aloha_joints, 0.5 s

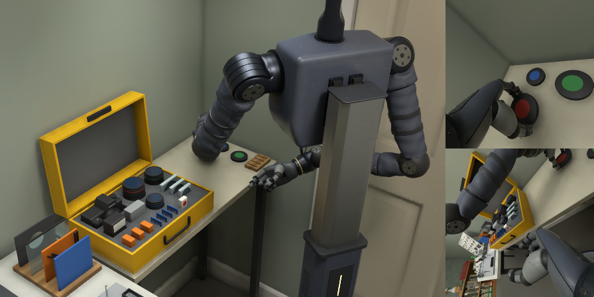R joints -24 12 -35 105 69 -48 22, 174 112 159, -51 85 -9, 78 42 -47, 35, tips 15 12 124, 15 81 125, 7 44 74, -10 41 66, -21 39 59. L joints 25 11 -33 60 13 -42 16, 600 132 31, -1 1 -100, -98 21 1, 69, tips 15 -5 124, 24 -89 126, 6 -89 125, -10 -41 58, -21 -40 52. Torso joints 880. Base. Camera -1263 836 1290, 78 -32 -53, -37 -93 3
[0.438, 0.185, -0.579, 1.049, 0.221, -0.735, 0.274, 0.72, 0.015, -0.005, 0.124, 0.024, -0.089, 0.126, 0.006, -0.089, 0.125, -0.010, -0.041, 0.058, -0.021, -0.040, 0.052, -0.427, 0.216, -0.605, 1.826, 1.201, -0.831, 0.382, 0.37, 0.015, 0.012, 0.124, 0.015, 0.081, 0.125, 0.007, 0.044, 0.074, -0.010, 0.041, 0.066, -0.021, 0.039, 0.059, 0.880, 0.000, 0.000, 0.000]

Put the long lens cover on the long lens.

[0.414, 0.145, -0.494, 1.054, 0.191, -0.748, 0.206, 0.56, 0.017, -0.031, 0.122, 0.023, -0.077, 0.126, 0.006, -0.079, 0.124, -0.010, -0.042, 0.056, -0.021, -0.041, 0.051, -0.428, 0.218, -0.604, 1.827, 1.202, -0.831, 0.382, 0.37, 0.015, 0.012, 0.124, 0.015, 0.081, 0.125, 0.007, 0.044, 0.074, -0.010, 0.041, 0.065, -0.021, 0.039, 0.059, 0.880, 0.000, 0.000, 0.000]
